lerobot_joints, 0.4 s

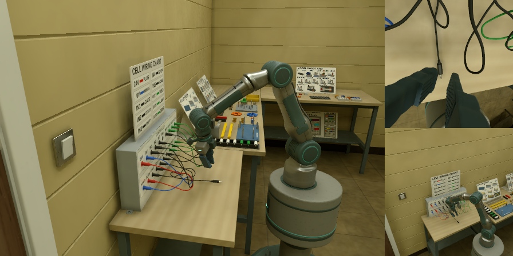R joints -32 20 103 -13 73 -134, 437 195 113, -11 -33 -94, -12 -93 34, 19. Torso joints 28. Base. Camera 125 1365 716, 30 -89 -34, -95 -32 0
{"j1.pos": -32.4, "j2.pos": 20.3, "j3.pos": 103.2, "j4.pos": -13.1, "j5.pos": 72.7, "j6.pos": -133.7, "grip.pos": 21, "t1.pos": 28.0, "forward.pos": 0.0, "left.pos": 0.0, "turn_left.pos": 0.0}

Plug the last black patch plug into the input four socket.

{"j1.pos": -37.0, "j2.pos": 21.4, "j3.pos": 112.2, "j4.pos": -21.0, "j5.pos": 61.6, "j6.pos": -141.7, "grip.pos": 21, "t1.pos": 28.0, "forward.pos": 0.0, "left.pos": 0.0, "turn_left.pos": 0.0}
